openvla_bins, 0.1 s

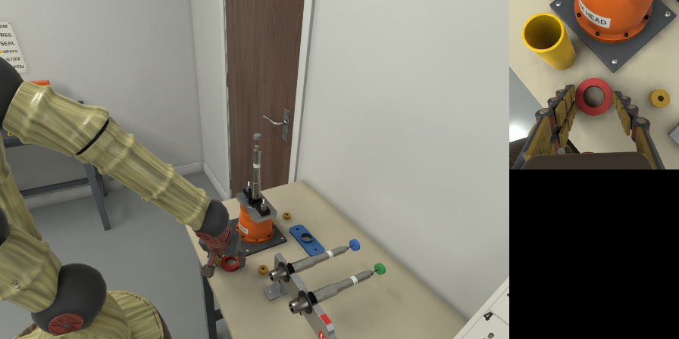R -72 262 844, 8 57 82, 97 14 -19, 55. Camera 1506, 2 -86 -51

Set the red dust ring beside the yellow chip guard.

128 128 128 128 128 128 130
